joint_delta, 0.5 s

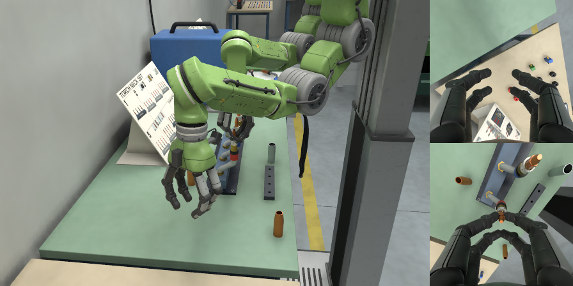R joints -55 -19 65 60 129 136 -25, 308 127 185, 0 0 -100, -87 -49 0, 6, tips 19 -10 146, 18 11 146, -18 4 146, -18 -6 146. L joints 44 -17 59 70 127 137 53, 371 485 201, 4 7 -100, -86 50 0, 34, tips 18 25 147, 18 -25 146, -18 -25 146, -18 25 146. Torso joints 846. Base. Camera 230 1089 652, 13 -88 -45, -99 -13 -3

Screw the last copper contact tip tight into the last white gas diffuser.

R510542442531480530762494t500515493i500478489m500478487r500522488 L500501500499500500500500t500500500i500500500m500501500r500499500 B500500500
